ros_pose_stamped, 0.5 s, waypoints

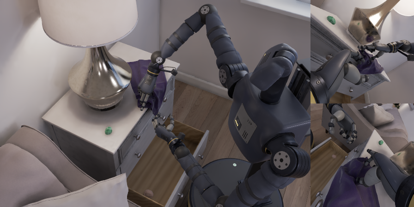R 395 -441 754, 4 -12 -99, 69 73 -6, 78, tips 13 21 125, 26 140 101, 5 88 124, -10 40 66, -22 39 59. L 348 -302 749, -41 -91 -3, -91 41 -7, 44, tips 15 -17 124, 24 -77 125, 6 -76 125, -10 -41 66, -22 -39 60. Camera 692 661 2007, -19 -63 -75, -96 28 1
right_pose: {position: {x: 0.3946, y: -0.4412, z: 0.7544}, orientation: {x: 0.367, y: 0.928, z: -0.049, w: 0.043}}
right_gripper: {position: 0.0777}
right_thumb: {thumb_x: 0.0135, thumb_y: 0.0212, thumb_z: 0.1250}
right_index: {index_x: 0.0256, index_y: 0.1401, index_z: 0.1013}
right_middle: {middle_x: 0.0046, middle_y: 0.0877, middle_z: 0.1235}
right_ring: {ring_x: -0.0098, ring_y: 0.0398, ring_z: 0.0662}
right_little: {little_x: -0.0216, little_y: 0.0389, little_z: 0.0594}
left_pose: {position: {x: 0.3483, y: -0.3017, z: 0.7495}, orientation: {x: 0.369, y: -0.615, z: 0.398, w: 0.572}}
left_gripper: {position: 0.0443}
left_thumb: {thumb_x: 0.0150, thumb_y: -0.0171, thumb_z: 0.1243}
left_index: {index_x: 0.0238, index_y: -0.0766, index_z: 0.1254}
left_middle: {middle_x: 0.0064, middle_y: -0.0764, middle_z: 0.1253}
left_ring: {ring_x: -0.0098, ring_y: -0.0406, ring_z: 0.0657}
left_little: {little_x: -0.0215, little_y: -0.0392, little_z: 0.0598}

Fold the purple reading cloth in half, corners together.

right_pose: {position: {x: 0.3963, y: -0.4507, z: 0.7759}, orientation: {x: 0.312, y: 0.947, z: -0.047, w: 0.057}}
right_gripper: {position: 0.0775}
right_thumb: {thumb_x: 0.0137, thumb_y: 0.0196, thumb_z: 0.1254}
right_index: {index_x: 0.0257, index_y: 0.1406, index_z: 0.1010}
right_middle: {middle_x: 0.0057, middle_y: 0.0846, middle_z: 0.1246}
right_ring: {ring_x: -0.0098, ring_y: 0.0397, ring_z: 0.0662}
right_little: {little_x: -0.0212, little_y: 0.0390, little_z: 0.0590}
left_pose: {position: {x: 0.3483, y: -0.3023, z: 0.7492}, orientation: {x: 0.372, y: -0.618, z: 0.394, w: 0.570}}
left_gripper: {position: 0.0455}
left_thumb: {thumb_x: 0.0146, thumb_y: -0.0164, thumb_z: 0.1242}
left_middle: {middle_x: 0.0066, middle_y: -0.0766, middle_z: 0.1254}
left_ring: {ring_x: -0.0099, ring_y: -0.0401, ring_z: 0.0661}
left_little: {little_x: -0.0218, little_y: -0.0395, little_z: 0.0593}
